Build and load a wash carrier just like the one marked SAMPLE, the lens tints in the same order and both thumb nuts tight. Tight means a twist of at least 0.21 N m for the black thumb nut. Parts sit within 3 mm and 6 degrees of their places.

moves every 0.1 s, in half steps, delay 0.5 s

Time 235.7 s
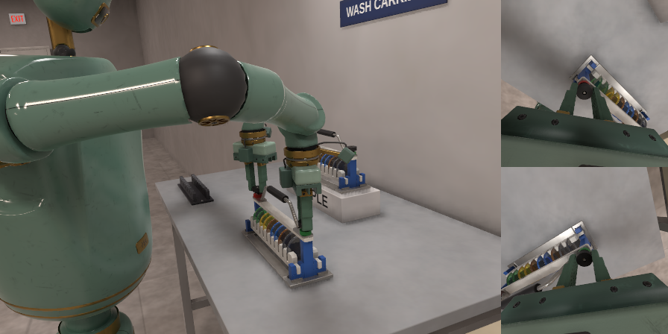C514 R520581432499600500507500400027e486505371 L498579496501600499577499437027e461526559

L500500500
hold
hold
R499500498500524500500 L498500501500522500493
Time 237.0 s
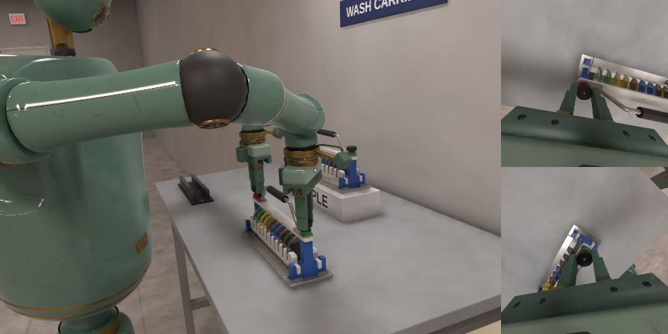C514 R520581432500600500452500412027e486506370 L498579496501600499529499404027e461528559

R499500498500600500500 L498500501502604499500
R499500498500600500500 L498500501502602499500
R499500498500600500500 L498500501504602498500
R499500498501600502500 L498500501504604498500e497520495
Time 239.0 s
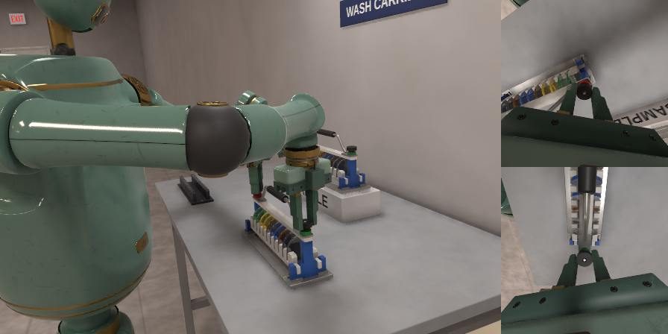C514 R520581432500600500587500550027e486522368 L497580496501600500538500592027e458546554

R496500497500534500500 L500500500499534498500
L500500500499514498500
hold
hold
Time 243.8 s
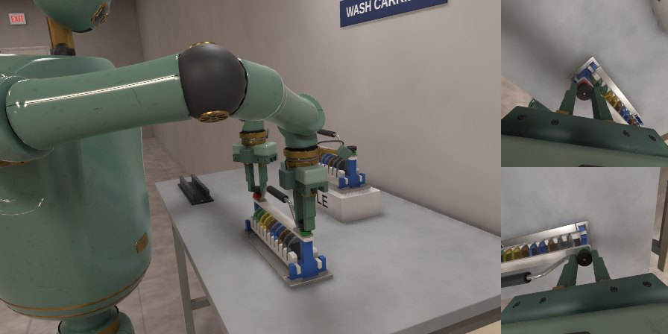C514 R519581432499600500536501407026e486504371 L498580496501600500583499445027e462523559

R499500498500610500500e502514495 L497500499500612500500
R499500498500612500500 L497500499502612499500
R499500498500612500500 L498500501502612499500
R499500498500612500500 L496500502502612499500
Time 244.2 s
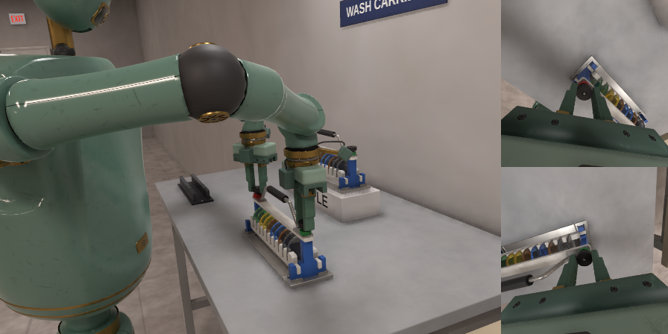C514 R519581432499600500522500403026e486504371 L498580496501600500575499434027e462524559

R499500498500610500500 L496500502503612501500
R499500498500610500500 L496500502503612501500e498518496
R499500498500612500500 L496500502502614499500
R499500498501612502500e501518497 L497500504502614499500
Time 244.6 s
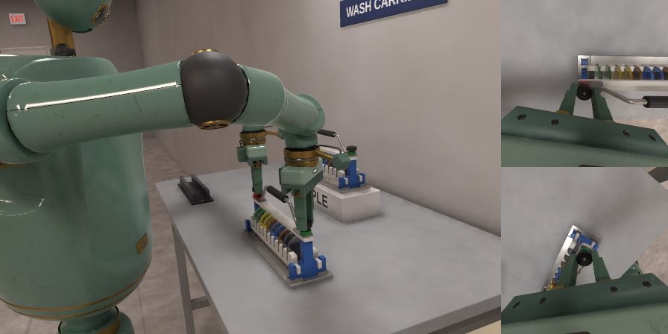C514 R520581432499600500446500416026e487507370 L498580496501600499505499400027e462526559

R499500498501612502500 L499500503502612499500
R499500498500610500500 L499500503504610498500
R499500498498612501500 L499500503504612498500
R499500498499612503500 L499500503502612499500
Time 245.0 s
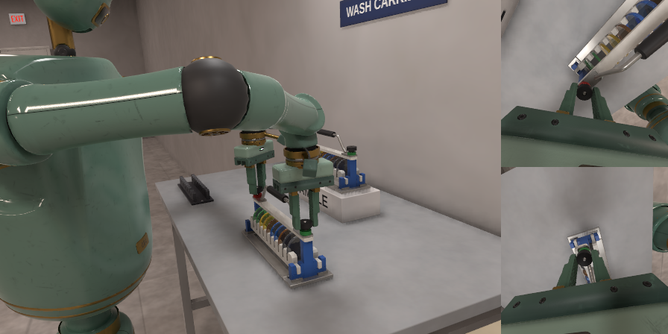C514 R520581432500600500402500482026e487508370 L498580496501600499430500428027e461529559

R499500498500610500500e500524496 L499500503502612499500
R499500498500610500500 L499500503502612499500
R499500498500610500500 L501500502501612497500e496522496
R499500498501612502500 L501500502501614497500
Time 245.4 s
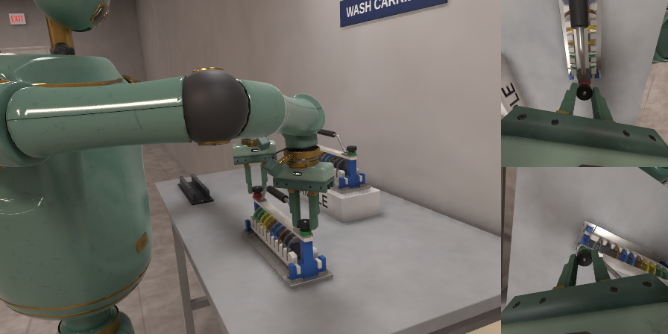C514 R520581432500600501420499560026e487512369 L497580496501600499400501502027e460531558

R499500498501612502500 L501500502501614497500
R497500499500612500500 L501500502502612499500
R497500499500610500500 L501500502502612499500e496524493
R497500499500610500500 L501498502501610497500
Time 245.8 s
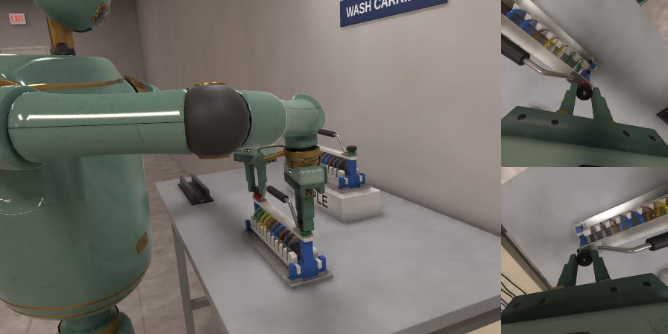C514 R520581432500600500480500598026e487516368 L497580496500600499426501568027e460534558

R497500499501612502500 L502498499501612497500
R497500499501612502500 L502498499501612497500e496528488
R497500499500608500500 L502498499502608499500
R497502499500592500500 L502498499501592497500
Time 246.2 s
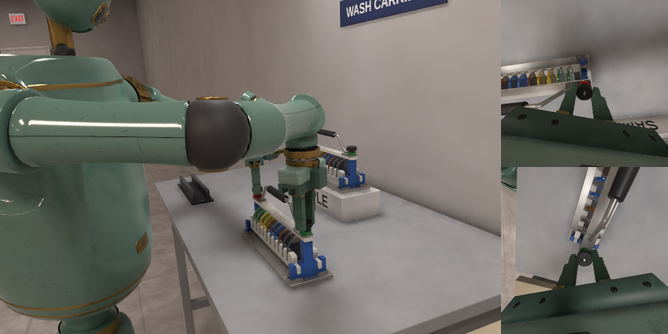C514 R520581432500600500566500575026e486520368 L497580496500600499510501599027e459538557

R497502499501572502500 L500498500501574497500
R497502499501540502500 L500498500501542497500
R497502499500514500500
L499498498500502500500
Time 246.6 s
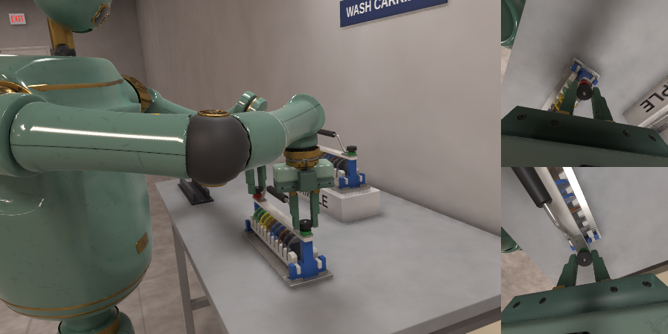C514 R520581432500600500599500512026e486524368 L497580496501600499574500568027e459544555

hold
hold
hold
hold
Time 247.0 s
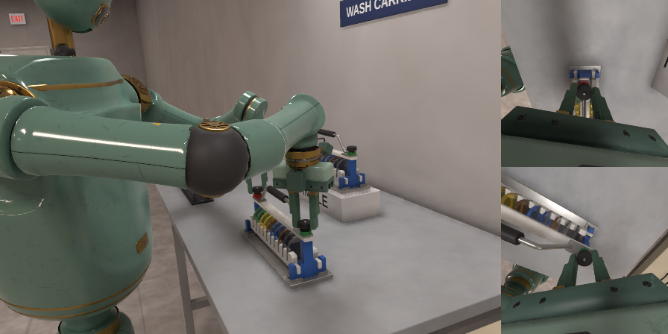C514 R520581432500600500587500451026e485527368 L497580497501600499599499511027e458547554

R497502499500498500514 L499498498500500500514
R497502499500498500509 L499498498500500500509
R499500498
L500500500
R498498501500476500500 L500500500500476500500
R498498501500434500500 L498500501500434500500e501488506
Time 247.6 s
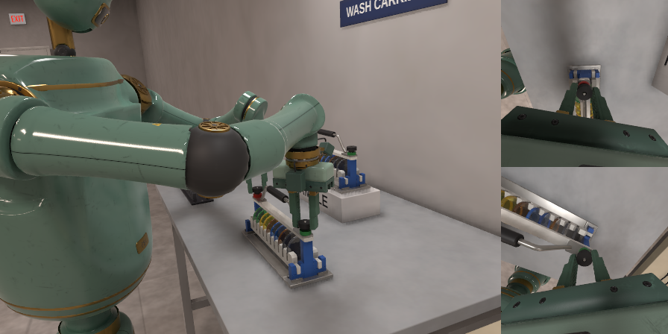C514 R520581432500600500587500450026e485528368 L497580497501600500600499510027e458547554

R500498500500404500500 L498498501500404500500
R500498500500392500500 L499498498498394501500
R500498500500392500500 L500500500499392498500
R500498500500392500500e502484499 L498500501500392500500e502482508
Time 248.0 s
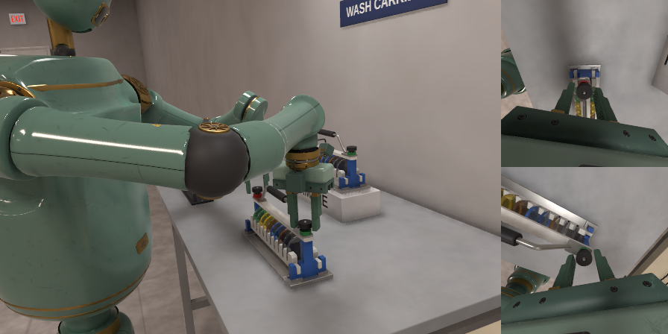C514 R520581432500600500587501450035e485528368 L497580496501600500600499510036e458547553

R500498500502392499500 L498498501498392501500
R498498501502392499500 L500498500498392501500
R500498500499394498500 L500498500500392500500
R500498500499394498500 L498500501500392500500
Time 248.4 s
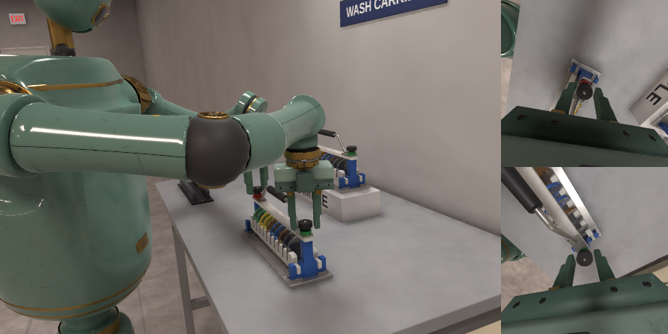C514 R520581432499600500600501510035e486524368 L497580496501600500576500565036e459543555

R498498501500392500500 L497500499500392500500
R497498499500392500500 L499498498498394501500
R499500498500392500500 L499498498498394501500
R500500500500392500500 L498500501500392500500e499492503
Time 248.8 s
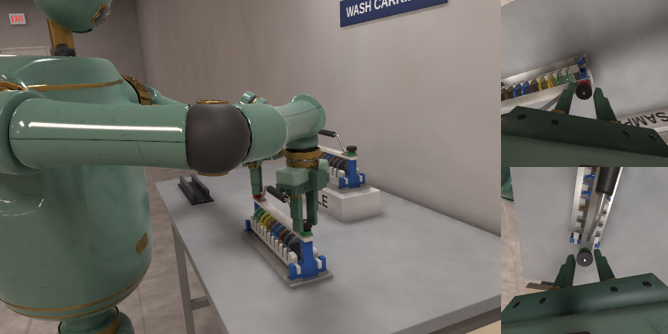C514 R520581432499600501562500578035e486520368 L498580496501600499505501600036e460538557

R500498500500394500500 L498500501500392500500
R500498500502394499500 L500498500500392500500
R499500498500392500500 L500498500500392500500
R500498500500392500500 L499498498498394501500
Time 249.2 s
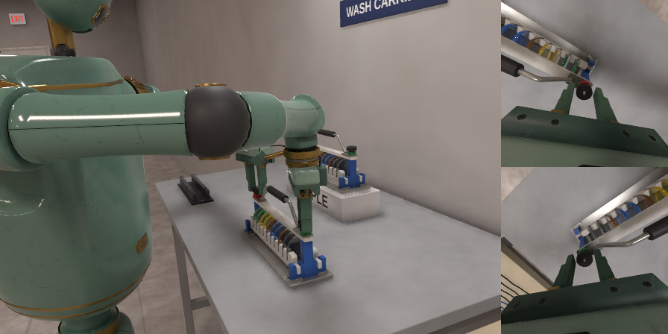C514 R520581432500600500488500599035e487515369 L497580496501600500433501574036e460534558

R500498500500392500500 L497498499497394499500
R498498501500392500500 L498500501500392500500
R497498499500392500500 L500500500500392500500
R500498500500392500500 L500498500498392501500
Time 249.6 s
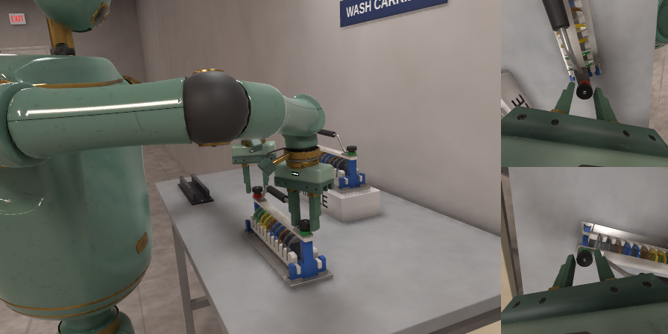C514 R520581432499600500420499560035e487512369 L497580497501600500400501503036e461532558

R500498500500394500500 L498498501498392501500
R498498501502394499500 L498498501500394500500
R499500498500392500500 L499500498500392500500
R499500498500392500500 L499500498498392501500
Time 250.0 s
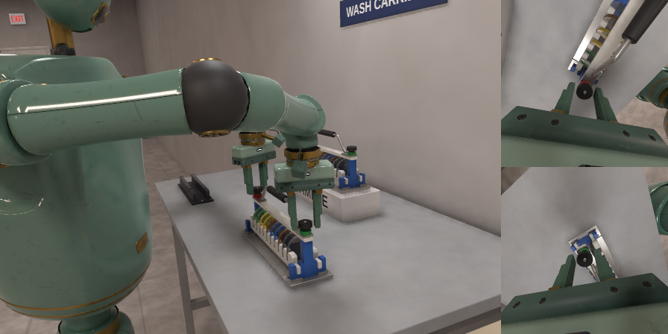C514 R520581432499600500401499485035e487508370 L497580496501600500428501430036e461529559

R500498500500392500500 L500498500497392499500
R498498501500394500500 L498498501499394498500
R500498500499416498500 L497498499500416500500
R500500500500458500500 L499498498500458500500
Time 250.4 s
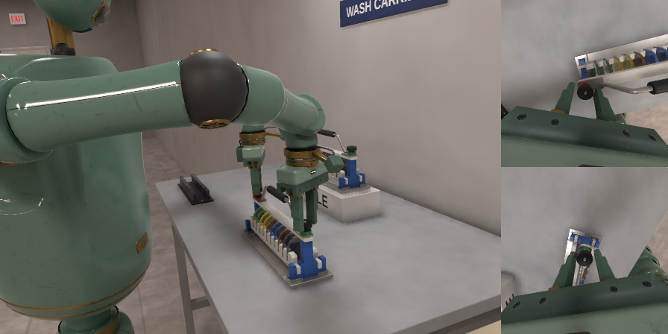C514 R520581432499600500442500419035e486506371 L497580497501600500500500400036e461526559

hold
R497500499500500500500
R497498499499500498486 L498500501500500500485
hold
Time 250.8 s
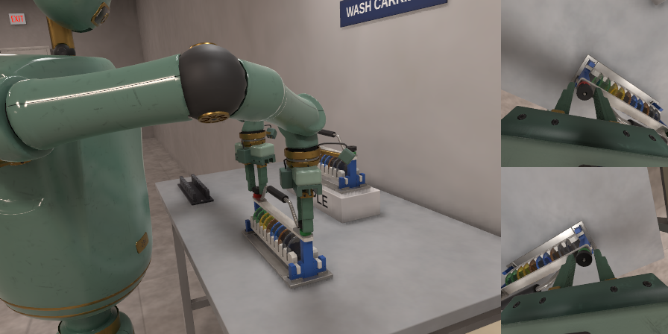C514 R520581432499600500518500402035e486504371 L497580497501600500571499430036e462524560

hold
hold
R499500498500526500493e502508499 L497500499500526500500
R499500498500568500504 L497500499500570500494
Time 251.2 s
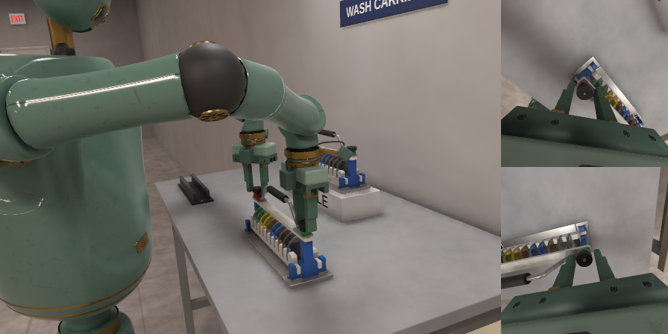C514 R520581432499600500536501407035e486504372 L497580496501600500583499445036e462523559

R499500498501600502500 L497500499500600500500
R499500498501610502500 L497500499500610500500e497518499
R499500498500612500500 L498500501502612499500
R499500498500612500500 L498500501502612499500
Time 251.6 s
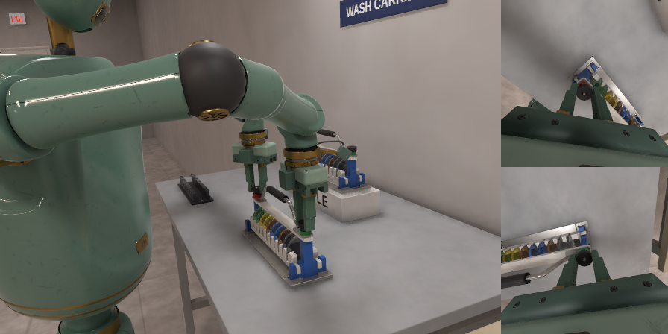C514 R520581432500600500536500407027e486504372 L498580496501600500583499445026e462523560

R499500498500612500500 L498500501502612499500
R499500498500612500500 L496500502503612501500
R499500498500610500500e502520495 L496500502502612499500
R499500498500610500500 L497500504502612499500
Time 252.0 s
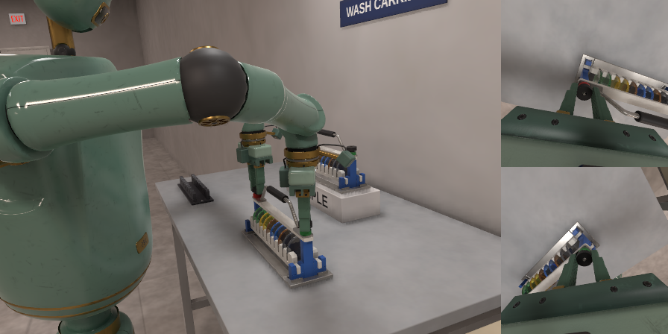C514 R520581432499600500474500403027e486506371 L498580496501600499535499406026e462525559

R499500498500612500500 L497500504502614499500
R499500498501614502500 L499500503504614498500
R499500498501612502500 L499500503504612498500
R499500498501612502500 L499500503504612498500
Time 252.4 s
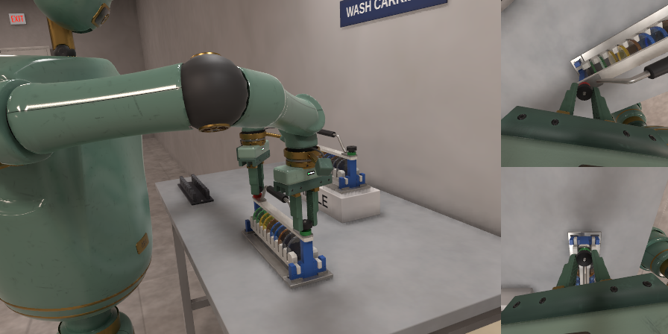C514 R520581432499600500411500454027e487507370 L498580496501600499455499411026e461528559

R499500498498612501500 L500500504504612498500
R499500498498612501500 L500500504503612496500e494520496
R499500498500612500500 L502500504501612497500
R499500498500610500500 L502498504501612497500
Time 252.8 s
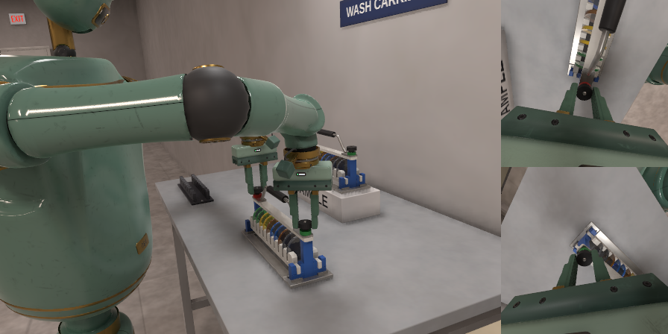C514 R520581432500600500406499533027e487511369 L497580496501600499404500472026e461530559

R499500498500610500500 L502498504501614497500
R499500498501612502500e498526496 L501498502501612497500
R497500499501612502500 L501498502501612497500
R497500499500610500500 L503498501501612497500e495526494
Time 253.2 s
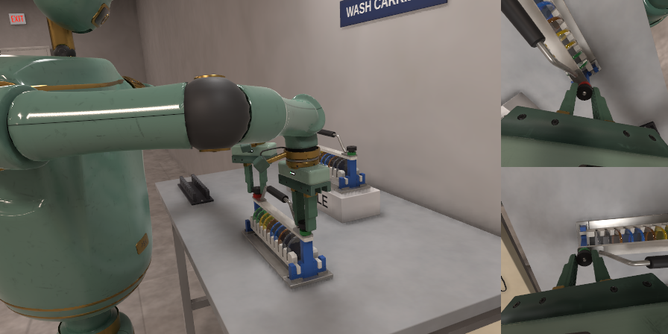C514 R520581432499600500461500592027e487514369 L497580496500600499414501551026e460533558

R497500499500610500500 L503498501501612497500
R497500499500610500500 L503498501501610497500
R497500499501612502500 L503498501501612497500
R497500499501612502500 L502498499501612497500
